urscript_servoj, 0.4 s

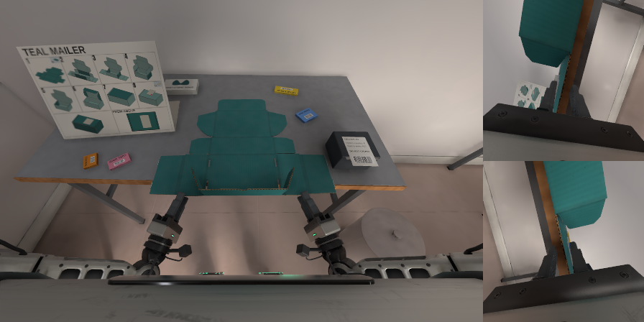R joints 20 51 -103 97 -91 -76 48, 323 -194 1, 95 30 0, 0 0 100, 26. L joints 19 49 -103 97 -88 -78 45, 321 184 0, 96 -28 -1, -1 0 -100, 26. Torso joints 460. Base. Head 0 56. Camera 111 0 521, 56 0 -83, 0 -100 0
servoj([0.3414, 0.8969, -1.7907, 1.6862, -1.5807, -1.3334, 0.8324]) # right
rq_move(194) # right
servoj([0.3401, 0.8637, -1.7999, 1.6939, -1.5433, -1.3590, 0.7918]) # left
rq_move(194) # left
set_torso([0.460])
set_base([0.000, 0.000, 0.0000])
set_head([-0.0016, 0.9784])

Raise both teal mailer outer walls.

servoj([0.3494, 0.8542, -1.7497, 1.6718, -1.5197, -1.3261, 0.7958]) # right
servoj([0.3479, 0.8167, -1.7582, 1.6688, -1.4861, -1.3513, 0.7619]) # left
